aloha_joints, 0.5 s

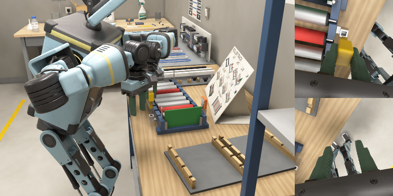R joints 135 72 -95 126 -74 100 80, 368 -331 222, 0 0 -100, -42 -91 0, 41. L joints 116 4 -86 105 96 -93 35, 354 -58 160, 0 1 -100, -91 -41 0, 23. Torso joints 446. Base. Camera 616 -1235 682, -21 89 -41, 98 22 -2
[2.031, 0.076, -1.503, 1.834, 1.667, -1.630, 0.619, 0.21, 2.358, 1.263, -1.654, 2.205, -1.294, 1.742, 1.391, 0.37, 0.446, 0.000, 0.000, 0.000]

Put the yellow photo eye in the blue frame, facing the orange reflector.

[1.994, 0.080, -1.542, 1.844, 1.622, -1.595, 0.620, 0.13, 2.355, 1.264, -1.656, 2.205, -1.296, 1.740, 1.390, 0.37, 0.446, 0.000, 0.000, 0.000]
